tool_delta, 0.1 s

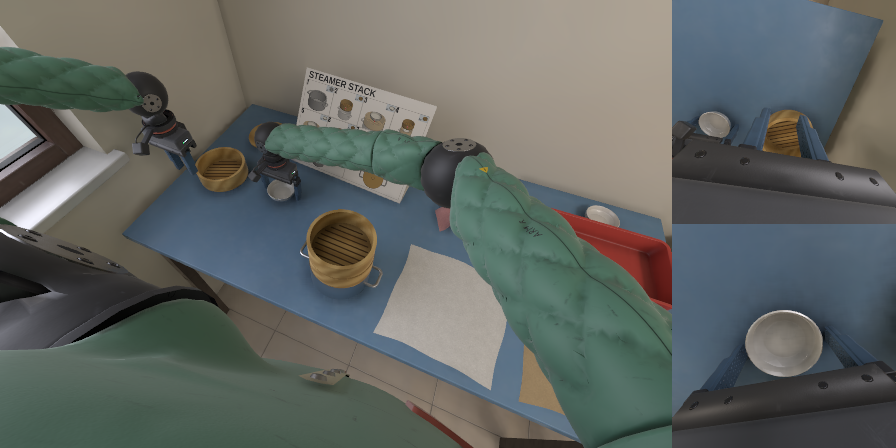R -172 738 641, 0 100 0, -90 0 43, 108. L -399 571 577, 1 100 0, -90 1 43, 38. Base. Head 25 55. Camera 754, 0 82 57, 100 0 0

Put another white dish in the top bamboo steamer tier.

R500500500500500500500 L468531512500500500500 B500500500 E500500
